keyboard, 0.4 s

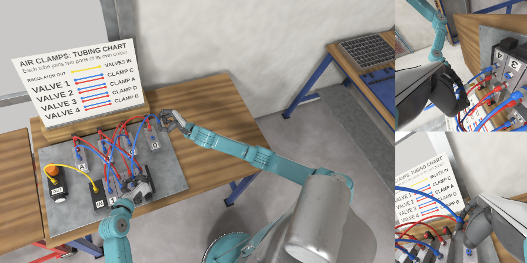R -53 941 575, -90 43 -5, -7 -3 100, 2, tips 18 34 106, 20 57 107, 7 45 63. L -122 943 342, -39 43 81, -90 0 -43, 2, tips 18 -35 106, 20 -57 107, 7 -46 62. Base. Camera 1125, 11 86 50, 99 -12 0

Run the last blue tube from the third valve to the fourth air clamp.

R> a23 f69 s5 k1 e1 j1 x2 index 0 0 1 L> a12 f65 w15 i1 j1 x2
